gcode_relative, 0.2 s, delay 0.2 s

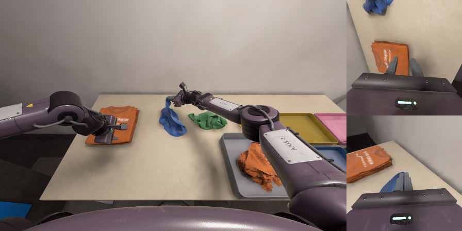R 750 29 185, 49 75 -44, 85 -52 6, 2. L 443 269 242, 38 0 -93, -92 8 -38, 35. Base. Head 0 50. Camera 133 2 749, 64 0 -77, 0 -100 0

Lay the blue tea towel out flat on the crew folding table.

T1 G91 G1 X0.0 Y0.0 Z0.0 A0.0 B0.0 C0.0 S0.0
